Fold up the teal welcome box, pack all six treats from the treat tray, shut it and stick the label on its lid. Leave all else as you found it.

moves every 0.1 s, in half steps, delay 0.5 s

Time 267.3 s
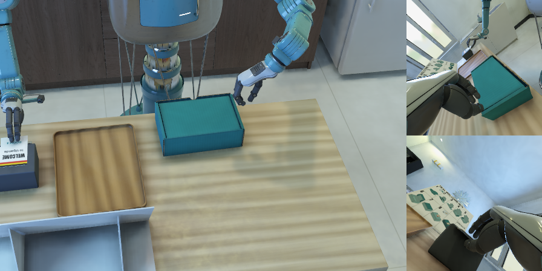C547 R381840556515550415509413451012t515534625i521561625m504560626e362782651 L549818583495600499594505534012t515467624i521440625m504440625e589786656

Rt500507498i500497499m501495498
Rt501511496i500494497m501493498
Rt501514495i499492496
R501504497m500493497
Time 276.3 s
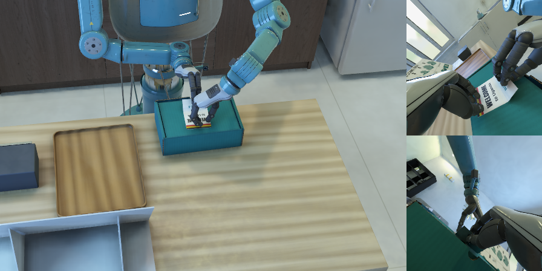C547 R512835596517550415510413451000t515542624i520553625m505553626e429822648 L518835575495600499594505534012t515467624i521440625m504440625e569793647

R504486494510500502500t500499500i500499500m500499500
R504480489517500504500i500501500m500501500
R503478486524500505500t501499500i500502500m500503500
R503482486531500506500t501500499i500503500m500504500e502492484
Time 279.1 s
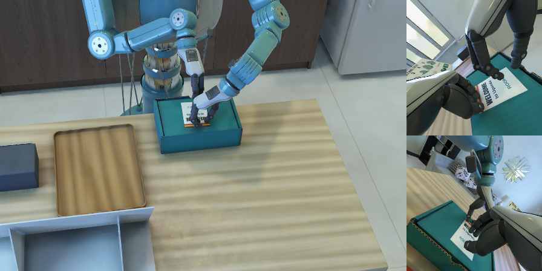C547 R512829599505597478520477405020t515529624i521564626m504565626e439819644 L517835576495600499594505534011t518466624i521440625m504440625e569793647

R501502497
hold
Lt494505501
Lt494506501
Lt493506501
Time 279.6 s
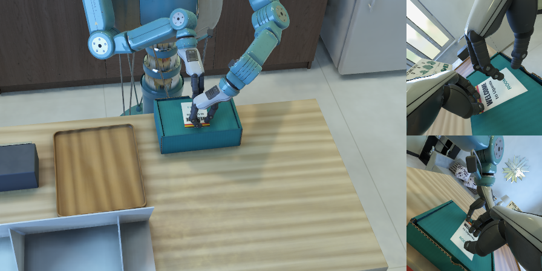C547 R512829599505597478520477405020t515529624i521564626m504565626e439819643 L517835576495600499594505534011t516466624i521440625m504440625e569793647

hold
R490488498490498498500 L504508498
R469464498473492492500 L505500498
R444450496462488488500 L505488502
R426450491464488487500 L500476509t498505500
R417458486469490490500 L495472524t503499500
R415470481473492492500 L492482543t505496499
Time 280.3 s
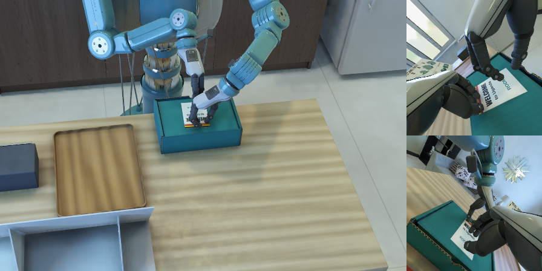C547 R512828599505597477520477405020t515529624i521564626m504565626e438819643 L517835576495600499594505534011t515466624i521440625m504440625e569793647

R415480472475494493500 L489494559
R419486464477494493500 L487502571e537522540
R417484464478492494500 L488506567t501499500
R408476475478492494500 L489510549
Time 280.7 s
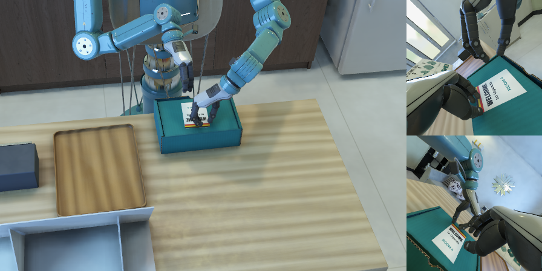C547 R500818597515588455525452416020t515529624i521564626m504565626e417819643 L518832577495600498594505534017t510472625i521440625m504440625e572793648

R424474485482494495500 L492514527
R463486495 L496520511
L499524503
R502502499 L500524500
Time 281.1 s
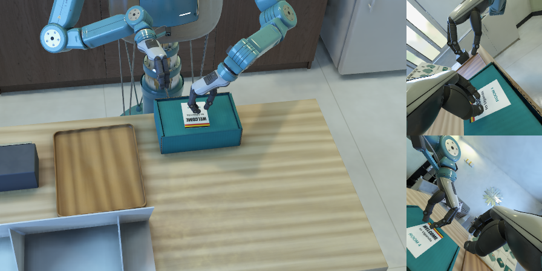C547 R482814590522578441526437427020t515529624i521564626m504565626e392812645 L516831590496600498594505534013t514468624i521440625m504440625e579798656

L499516498
L499508498
L500502500
L500494500
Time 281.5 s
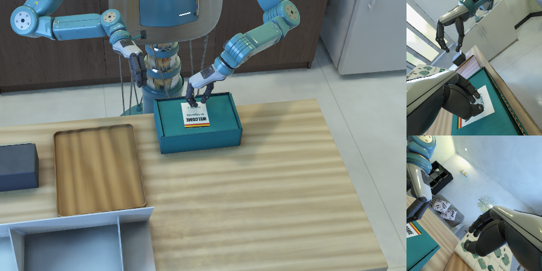C547 R470809587526571435527430434020t515529624i521564626m504565626e379804648 L514835595495600498594505534013t514467624i521440625m504440625e579800659

L499480498t501499500
L498466496
L516452497498500501500
L548436499499498503500
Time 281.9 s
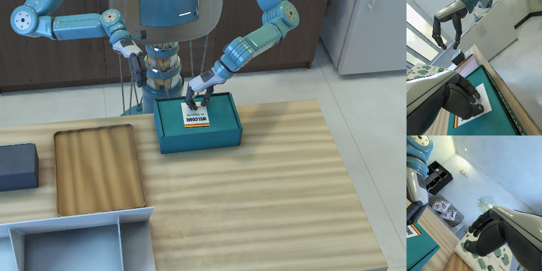C547 R470809587526571435527430434020t515529624i521564626m504565626e380804648 L514836595495600498594505534013t515468624i521440625m504440625e579800659

L580432502497496508500
L601444506495496513500
L610458513493494518500
L612468516491492524500
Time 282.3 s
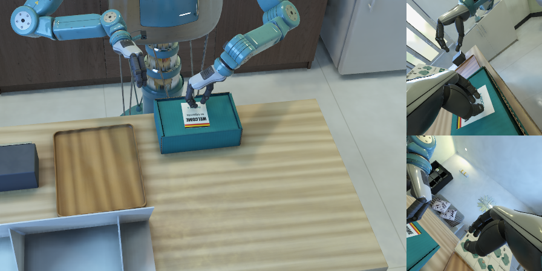C547 R470810587526571435527430434020t515529624i521564626m504565626e380804648 L514831594495600498594505534012t515467624i521440625m504440625e580798658

L611472519491492524500
L613474518491492524500
L613478518491492524500
L614484520491492524500
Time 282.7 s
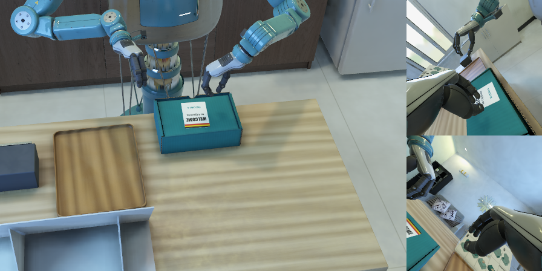C547 R470810587526571435527430434020t515529624i521564626m504565626e380804648 L531818595488599495592513537012t515467624i521440625m504440625e593794666

L589488518493494518500
L545494509495498509500
hold
hold
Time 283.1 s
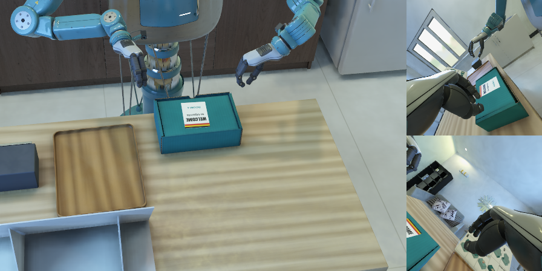C547 R470810587526571435527430434020t515529624i521564626m504565626e379804648 L554812598472595486586531540012t515467624i521440625m504440625e602793680

hold
hold
hold
hold
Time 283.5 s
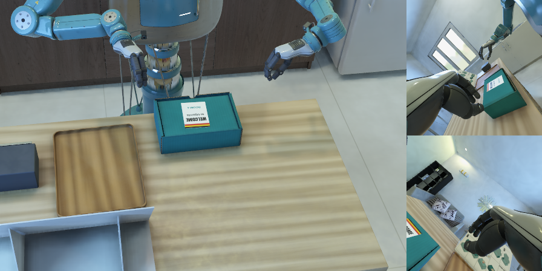C547 R470810587526571435527430434020t515529624i521564626m504565626e380804648 L569809601462590481581543541012t515467624i521440625m504440625e605792686

R499498503 L497502499
hold
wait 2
Rt500495500i500506500m500505500 Lt500506500i500494500m500494500
Rt500489500i500511500m500510500 Lt500512500i500488500m500488500
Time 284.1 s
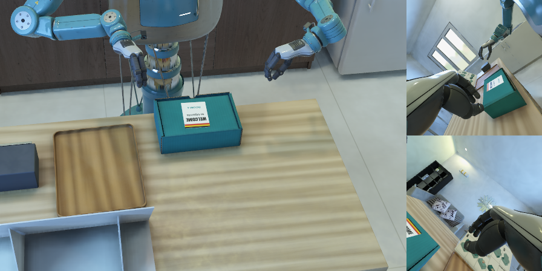C547 R470809587526571435527430434020t515529624i521564626m504565626e380804648 L569810601462591481581542541012t515467624i521440625m504440625e605792685

Rt500485500i500515500m500515500 Lt500516500i500484500m500484500
Rt500483500i500517500m500517500 Lt500518500i500483500m500483500
Rt500483500i500516500m500516500 Lt500518500i500483500m500483500
Lt500515500i500486500m500486500
Lt500509500i500492500
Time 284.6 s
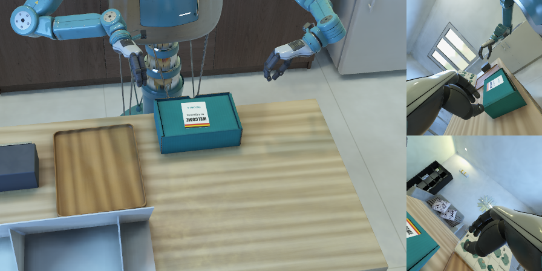C547 R470809588526571435527430434035t515522624i521572626m504572626e379804648 L568810601462591481581542541028t515475624i521431625m504431625e604793685

hold
hold
hold
hold
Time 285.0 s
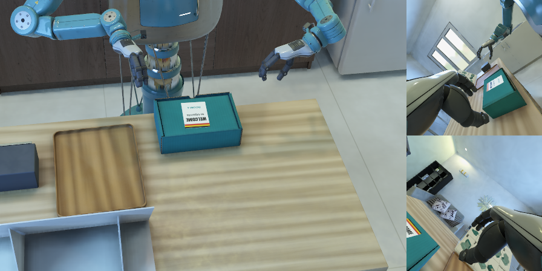C547 R470809588526571435527430434071t515504625i521590626m504590626e379804648 L568810601462591481581542541069t515495625i521411625m504411625e604793685

hold
hold
hold
hold
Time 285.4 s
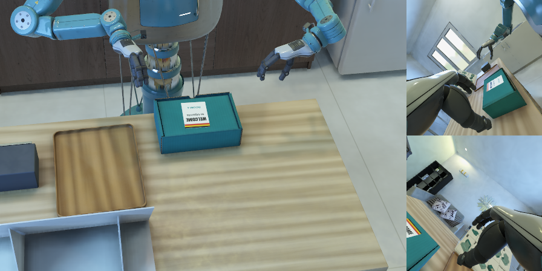C547 R470809588526571435527430434073t515503624i521590626m504590626e379804648 L568810601462591481581542541073t515497625i521410625m504409625e604793685

hold
hold
hold
hold
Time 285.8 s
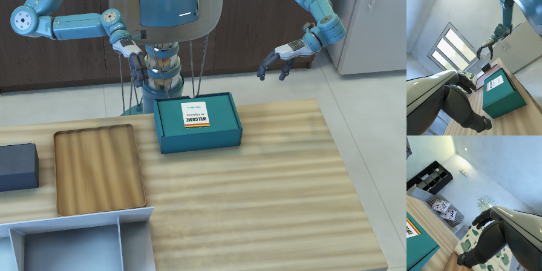C547 R470809588526571435527430434073t515503624i521590626m504590626e379804648 L568810601462591481581542541073t515497625i521410625m504409625e604793685

done
